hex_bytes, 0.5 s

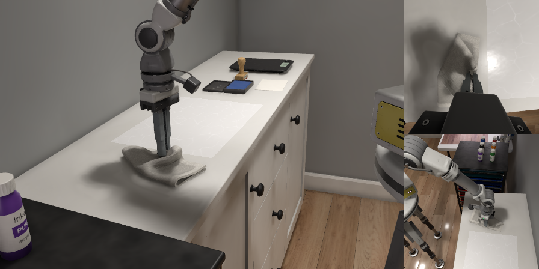R -99 380 849, 0 100 0, 58 0 82, 4. Camera 1207, -2 38 92, 100 4 0

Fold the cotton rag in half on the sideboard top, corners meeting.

8387E273C800800800FFF
